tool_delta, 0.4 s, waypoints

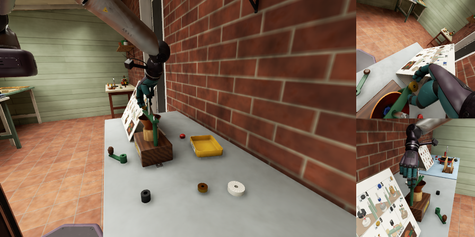R -144 156 671, 1 100 -1, -61 1 79, 43, tips 15 17 124, 24 76 125, 7 76 126, -10 40 66, -21 39 60. Base. Camera 348, 0 31 95, 100 2 0

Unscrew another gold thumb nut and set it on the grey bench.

R500501499499501616499t500500500i500500500m500500500r500500500l500500500 B500500500
